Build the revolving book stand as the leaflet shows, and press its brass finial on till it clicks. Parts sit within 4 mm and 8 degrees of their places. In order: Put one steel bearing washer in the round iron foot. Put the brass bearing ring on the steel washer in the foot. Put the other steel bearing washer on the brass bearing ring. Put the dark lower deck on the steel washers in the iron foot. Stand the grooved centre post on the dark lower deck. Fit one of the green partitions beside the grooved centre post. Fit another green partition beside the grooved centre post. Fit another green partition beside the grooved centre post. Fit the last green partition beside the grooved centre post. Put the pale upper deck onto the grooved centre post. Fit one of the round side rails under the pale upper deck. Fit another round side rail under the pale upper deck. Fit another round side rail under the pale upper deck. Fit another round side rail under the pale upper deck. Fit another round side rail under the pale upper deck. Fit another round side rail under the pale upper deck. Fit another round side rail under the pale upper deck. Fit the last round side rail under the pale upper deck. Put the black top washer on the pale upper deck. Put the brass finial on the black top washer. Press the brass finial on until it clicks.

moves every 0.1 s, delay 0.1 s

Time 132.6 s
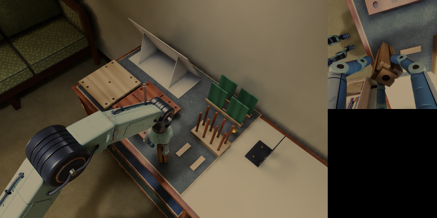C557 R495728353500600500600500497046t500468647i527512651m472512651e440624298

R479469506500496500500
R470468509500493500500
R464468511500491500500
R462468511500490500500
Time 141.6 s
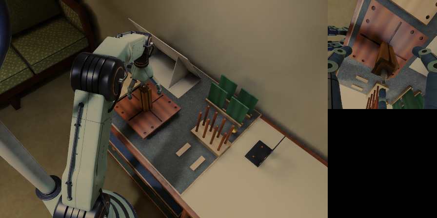C557 R476709414497600496573504568123t500430647i560535647m440535647e460608338

R535472497504500499500t500505500i490494500m510494500
R546487498505500498500t500505500i490494500m509495500
R552497499506500497500t500507500i490494500m509494500
R553500499507500495500t500508500i490494500m510494500
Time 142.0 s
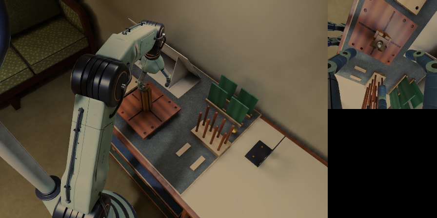C557 R490699413498600502573500568104t500436647i549529647m449529647e464606335

R552502499507500494500t500508500i490494500m510494500
R552503499507500494500t500508500i490494500m510494500
R551505500506500493500t500509500i490494500m510494500
R552505500505500492500t500509500i490494500m511494500
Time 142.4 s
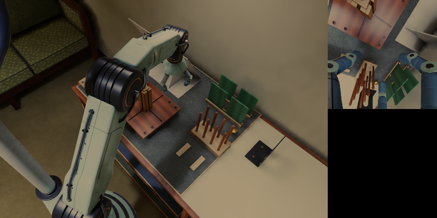C557 R516700413506599513573486567076t500448647i536521647m462522647e474608333

R551505500505500492500t500511500i489494500m511494500
R551506500504500492500t500512500i495497500m510495500
R550507499503500492500t500512500i495497500m505497500
R551509498502501493500t500513500m503498500
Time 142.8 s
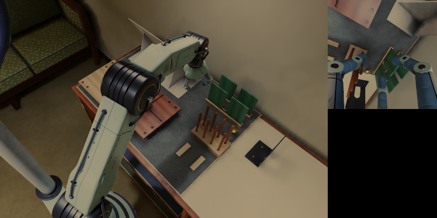C557 R539702413517597519570474566050t500461647i526515647m474515647e482613334

R551511497t500507498i489494497m510494497
R551513496501500498500t500505500i499500500m501499500
R550516494
R548518492t500502500i504502501
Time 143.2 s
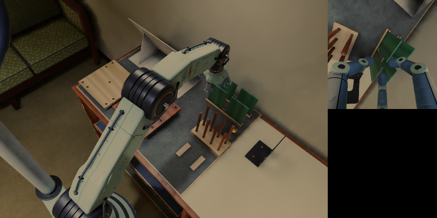C557 R558706412522595521570470565034t500471646i519511645m480511646e491621336

R546522490t500501500
R541524489m499501500
R533522489
R523517491
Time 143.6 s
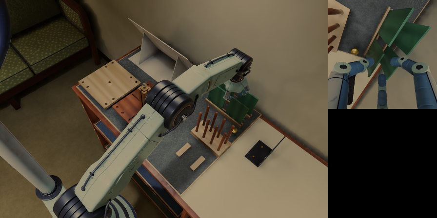C557 R578715408522595521569470565038t500473647i523513647m477513647e503635337

R512509495
hold
hold
hold
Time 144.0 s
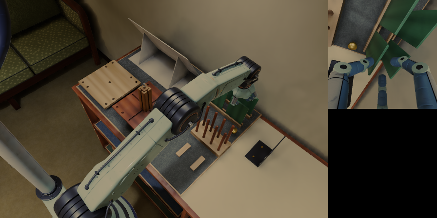C557 R585720406522595521569469565039t500473647i523513647m476514647e507640337

hold
R500503501t500506500i496498500m505497500
R501507501
R502510501t500506500i496498500m505497500
